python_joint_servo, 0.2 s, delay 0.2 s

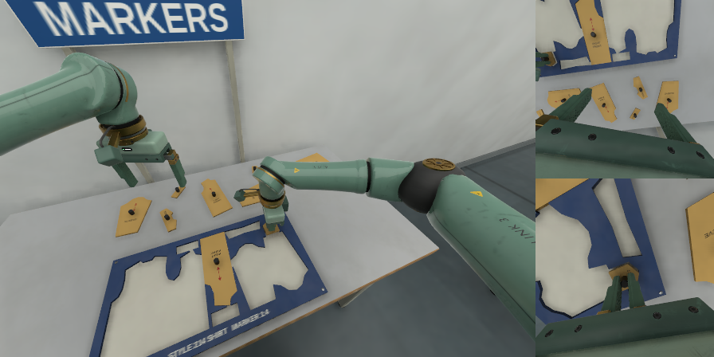R joints 90 11 -99 86 -127 94 -53, 482 -7 36, 0 0 -100, 98 19 0, 12. L joints 101 54 -79 107 140 -127 99, 477 268 227, 0 0 -100, 0 100 0, 110. Torso joints 283. Base. Camera 172 1 524, 73 1 -68, 1 -100 0
right.servo_j([1.571, 0.196, -1.726, 1.503, -2.222, 1.642, -0.922])
right.gripper.move(0.012)
left.servo_j([1.771, 0.943, -1.373, 1.868, 2.448, -2.225, 1.730])
left.gripper.move(0.110)
torso.move(0.283)
base.move(0.000, 0.000, 0.000)

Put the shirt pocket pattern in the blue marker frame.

right.servo_j([1.568, 0.192, -1.726, 1.496, -2.222, 1.639, -0.922])
right.gripper.move(0.000)
